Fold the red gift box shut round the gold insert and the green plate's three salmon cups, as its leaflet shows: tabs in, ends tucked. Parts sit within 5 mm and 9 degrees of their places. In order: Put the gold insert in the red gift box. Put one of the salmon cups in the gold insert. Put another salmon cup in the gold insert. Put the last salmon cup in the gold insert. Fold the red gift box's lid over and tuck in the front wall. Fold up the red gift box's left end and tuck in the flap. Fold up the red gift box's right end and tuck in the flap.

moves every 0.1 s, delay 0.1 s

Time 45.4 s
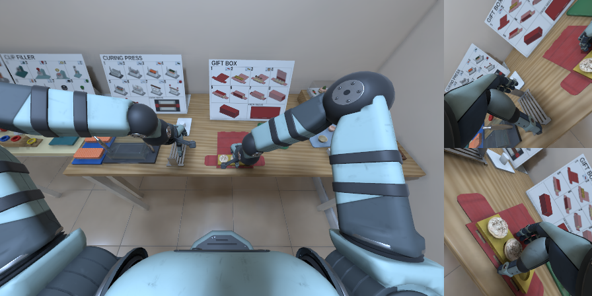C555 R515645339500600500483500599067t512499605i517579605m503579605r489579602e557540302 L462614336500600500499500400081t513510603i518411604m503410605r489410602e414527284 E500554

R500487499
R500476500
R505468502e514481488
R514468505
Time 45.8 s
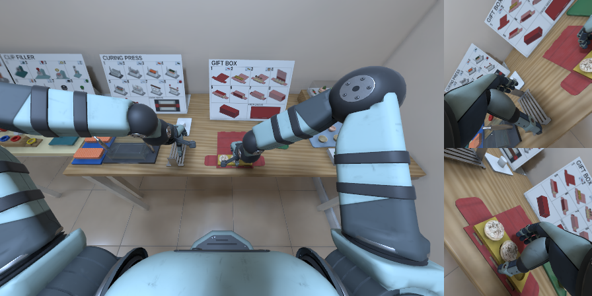C555 R515638339500600500483500599066t513500605i517579605m503579605r489579602e560534298 L462614336500600500499500400081t513510603i518411604m503410605r489410602e414527284 E500554

R535478514
R554490523
R565498527
R567501526
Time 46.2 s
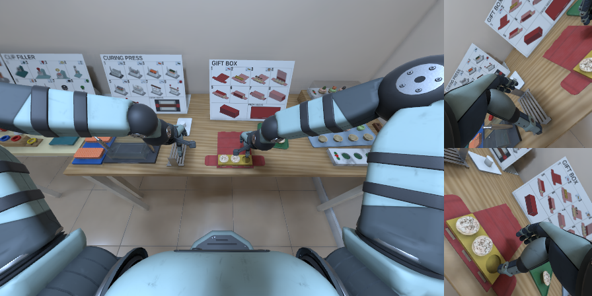C555 R532631346500600500483500599066t513500605i517579605m503579605r489579602e578532293 L462614336500600500499500400081t513510603i518411604m503410605r489410602e414527284 E500554

R567500526
R566499527
R565499528e531517490
R564501528
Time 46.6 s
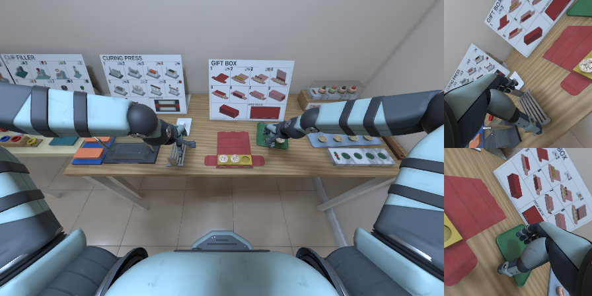C555 R560631358500600500483500599066t513500605i517579605m503579605r489579602e594538287 L462614336500600500499500400081t513510603i518411604m503410605r489410602e414527284 E500554

R556506525
R544510520
R524507511
R508502503
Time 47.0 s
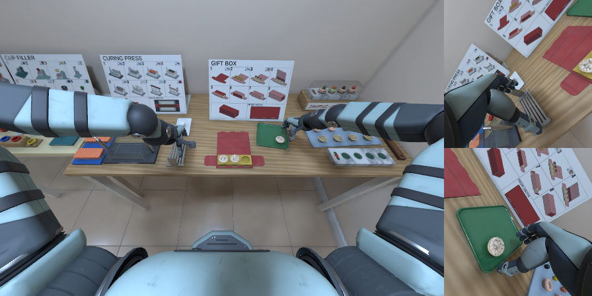C555 R580634367500600499483501599066t513500605i517579605m503579605r489579602e598544287 L462614336500600500499500400081t513510603i518411604m503410605r489410602e413527284 E500554

hold
hold
hold
hold
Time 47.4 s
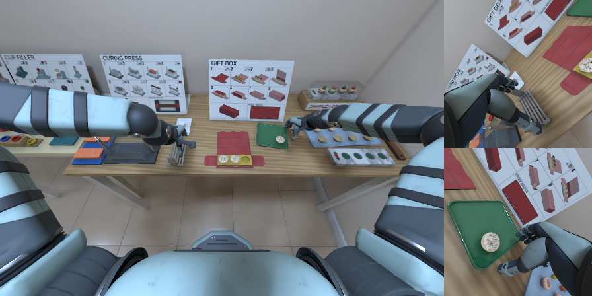C555 R582634368500600500483500599066t513500605i517579605m503579605r489579602e598545287 L462614336500600500499500400081t513510603i518411604m503410605r489410602e413527284 E500554

R498499499
hold
hold
hold
R488505497
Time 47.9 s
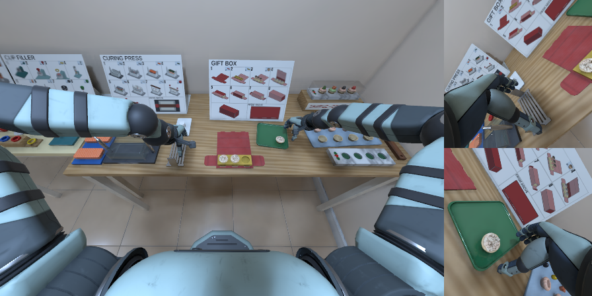C555 R582634368500600500483500599066t513500605i517579605m503579605r489579602e598545287 L462614336500600500499500400081t513510603i518411604m503410605r489410602e414527284 E500554

R478511495
R478515495
R485516496
R492516497
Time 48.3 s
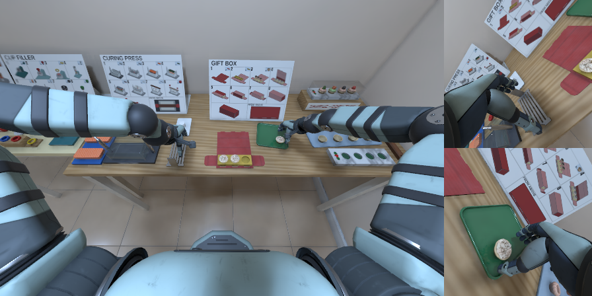C555 R574640367500600500483500599066t513500605i517579605m503579605r489579602e595546291 L462614336500600500499500400081t513510603i518411604m503410605r489410602e414527284 E500554

R498516498
R500510499
hold
hold
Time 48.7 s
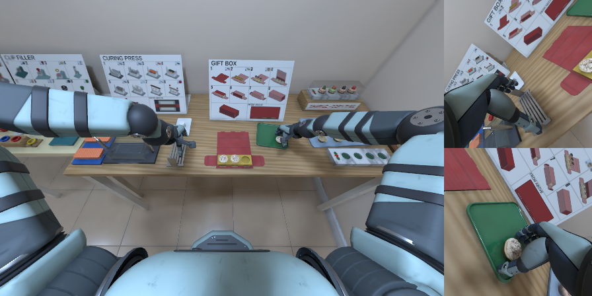C555 R573645367500600500483500599066t513500605i517579605m503579605r489579602e595549292 L462614336500600500499500400081t513510603i518411604m503410605r489410602e413527284 E500554

hold
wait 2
R501499498
hold
hold
